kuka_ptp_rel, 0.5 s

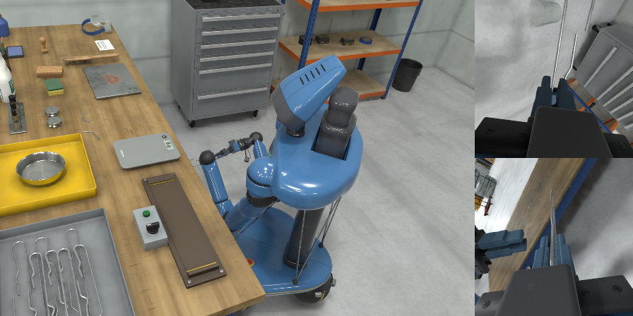R joints 45 -7 133 64 -98 -10, 436 -295 492, 74 52 -43, 17 -77 -62, 9. L joints -39 21 111 25 -90 88, 459 -209 505, 21 -71 -67, 56 -48 68, 11. Torso joints 132. Camera -113 1382 1879, 20 -76 -62, -94 -34 11

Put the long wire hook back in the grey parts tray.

R: PTP_REL {A1 -0.49, A2 -0.29, A3 0.55, A4 0.16, A5 0.26, A6 0.41}
R: GRIP(0.0)
L: PTP_REL {A1 -0.05, A2 0.50, A3 -0.51, A4 0.31, A5 -0.22, A6 1.57}
